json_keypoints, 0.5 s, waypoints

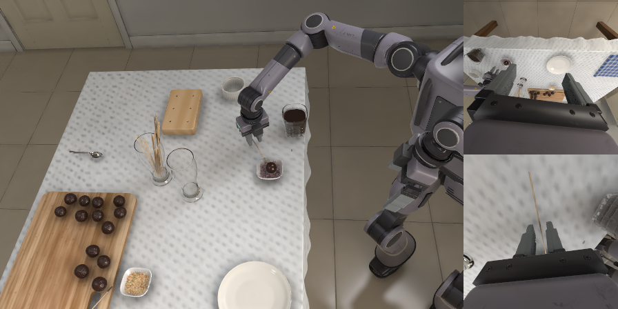R 356 -565 805, -3 -9 -100, -97 26 1, 24. L 390 -29 1147, 20 -28 -94, 82 57 0, 94. Camera 908 230 1968, -31 -54 -78, -77 62 -12
{"right": {"points": [360.0, -554.0, 924.9, 377.7, -570.9, 805.3, 334.8, -559.3, 805.6]}, "left": {"points": [365.9, 4.7, 1259.5, 436.5, 3.1, 1147.0, 342.9, -61.3, 1146.6]}}

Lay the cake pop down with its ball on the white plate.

{"right": {"points": [359.9, -553.8, 941.3, 385.0, -572.6, 821.7, 327.6, -557.0, 822.0]}, "left": {"points": [366.0, 4.9, 1259.5, 436.6, 3.3, 1147.1, 342.9, -61.2, 1146.6]}}
